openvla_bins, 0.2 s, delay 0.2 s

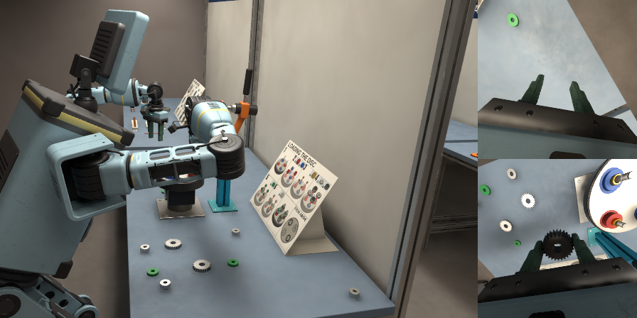R -139 30 1397, -6 95 32, -24 -32 92, 55. L -371 -99 1862, -6 94 32, -79 -25 56, 52. Base. Camera 719, 6 -95 -32

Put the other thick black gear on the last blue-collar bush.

106 118 149 128 127 128 104 128 128 128 128 128 128 120 128 128 128
